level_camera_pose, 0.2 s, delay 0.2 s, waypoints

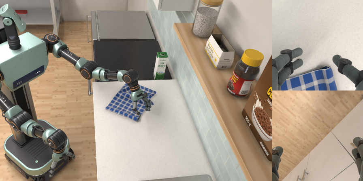R -282 1311 783, 0 100 0, 59 0 81, 126, tips 0 -75 146, 12 74 147, -12 74 147. L 151 1203 1108, 40 83 -38, -70 1 -71, 55, tips 0 37 146, 12 -36 147, -12 -35 147. Camera 2194, 6 68 73, 100 -9 0
R429828446500600500559500581126t500500500i500500500m500500500 L538801527540583462430501429055t500500500i500500500m500500500

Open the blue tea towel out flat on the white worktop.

L542801541539587471439502421056
